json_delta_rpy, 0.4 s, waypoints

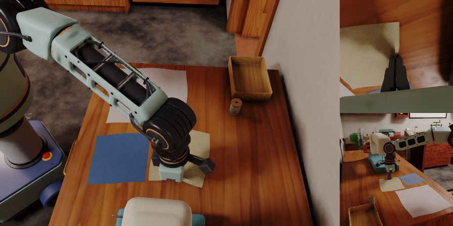R 290 -743 -11, 4 -5 -100, -77 -64 0, 2. Camera 96 -955 633, 39 47 -79, 76 -65 -1

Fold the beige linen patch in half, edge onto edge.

{"arm": {"position": {"x": 3.9, "y": 3.1, "z": -6.5}, "rotation": {"roll": 0.2, "pitch": 0.0, "yaw": 0.0}, "grip": 0.04}}
